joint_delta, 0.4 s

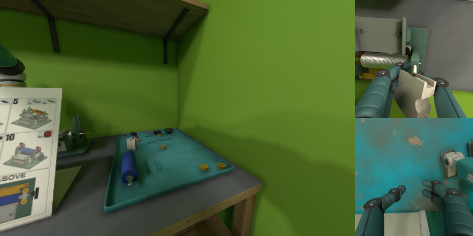R joints -1 34 -76 53 -31 -18 37, -83 -337 346, 0 0 -100, 34 94 0, 33, tips 0 -26 146, 12 24 147, -12 24 147. L joints 94 127 -137 51 -35 68 86, 57 815 919, 4 -2 -100, -95 31 -4, 0, tips 0 -7 136, 12 -11 147, -12 -5 144. Torso joints 449. Base. Head 46 11. Camera 170 66 1047, 68 71 -19, 72 -70 0

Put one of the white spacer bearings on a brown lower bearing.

R500500500500500500500501t500500500i500500500m500500500 L495499509492499507499501t500488489i500507498m501507497 B500500500 E500500
